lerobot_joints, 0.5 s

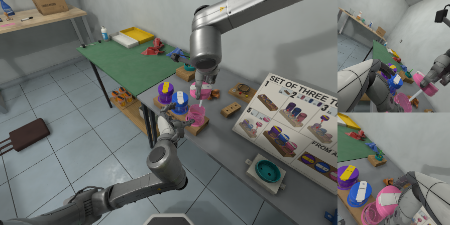R joints 120 48 -115 109 -100 70 -65, 585 -133 237, 0 0 -100, 86 -51 0, 76, tips 11 5 134, 26 97 135, 8 97 136, -11 47 60. L joints 18 12 -65 123 -46 -81 139, 509 -55 177, 67 -68 -29, -72 -70 0, 85, tips 10 0 134, 26 -102 136, 7 -101 136, -11 -43 71. Torso joints 731. Base. Camera 133 -1 607, 66 0 -75, 0 -100 0
{"right_j1.pos": 120.1, "right_j2.pos": 48.3, "right_j3.pos": -114.6, "right_j4.pos": 108.8, "right_j5.pos": -100.4, "right_j6.pos": 69.6, "right_j7.pos": -65.1, "right_grip.pos": 73, "right_thumb_x.pos": 11.2, "right_thumb_y.pos": 5.4, "right_thumb_z.pos": 133.7, "right_index_x.pos": 26.2, "right_index_y.pos": 97.3, "right_index_z.pos": 135.3, "right_middle_x.pos": 7.9, "right_middle_y.pos": 96.9, "right_middle_z.pos": 135.5, "right_ring_x.pos": -10.7, "right_ring_y.pos": 46.7, "right_ring_z.pos": 60.2, "left_j1.pos": 18.2, "left_j2.pos": 11.6, "left_j3.pos": -64.6, "left_j4.pos": 123.1, "left_j5.pos": -46.3, "left_j6.pos": -81.4, "left_j7.pos": 138.5, "left_grip.pos": 82, "left_thumb_x.pos": 10.3, "left_thumb_y.pos": -0.2, "left_thumb_z.pos": 134.2, "left_index_x.pos": 25.7, "left_index_y.pos": -101.8, "left_index_z.pos": 135.5, "left_middle_x.pos": 7.0, "left_middle_y.pos": -101.5, "left_middle_z.pos": 135.5, "left_ring_x.pos": -10.6, "left_ring_y.pos": -43.2, "left_ring_z.pos": 71.3, "t1.pos": 731.3, "forward.pos": 0.0, "left.pos": 0.0, "turn_left.pos": 0.0}

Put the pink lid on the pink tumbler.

{"right_j1.pos": 117.5, "right_j2.pos": 46.0, "right_j3.pos": -116.1, "right_j4.pos": 109.0, "right_j5.pos": -103.6, "right_j6.pos": 68.2, "right_j7.pos": -61.2, "right_grip.pos": 59, "right_thumb_x.pos": 11.2, "right_thumb_y.pos": 30.4, "right_thumb_z.pos": 131.7, "right_index_x.pos": 24.4, "right_index_y.pos": 83.4, "right_index_z.pos": 135.3, "right_middle_x.pos": 8.1, "right_middle_y.pos": 83.9, "right_middle_z.pos": 134.4, "right_ring_x.pos": -10.7, "right_ring_y.pos": 46.1, "right_ring_z.pos": 60.3, "left_j1.pos": 17.2, "left_j2.pos": 12.0, "left_j3.pos": -65.1, "left_j4.pos": 116.1, "left_j5.pos": -48.2, "left_j6.pos": -76.2, "left_j7.pos": 144.4, "left_grip.pos": 82, "left_thumb_x.pos": 10.1, "left_thumb_y.pos": -0.3, "left_thumb_z.pos": 134.1, "left_index_x.pos": 25.7, "left_index_y.pos": -101.9, "left_index_z.pos": 135.5, "left_middle_x.pos": 6.9, "left_middle_y.pos": -102.2, "left_middle_z.pos": 135.5, "left_ring_x.pos": -10.5, "left_ring_y.pos": -43.3, "left_ring_z.pos": 71.0, "t1.pos": 731.2, "forward.pos": 0.0, "left.pos": -0.1, "turn_left.pos": 0.0}
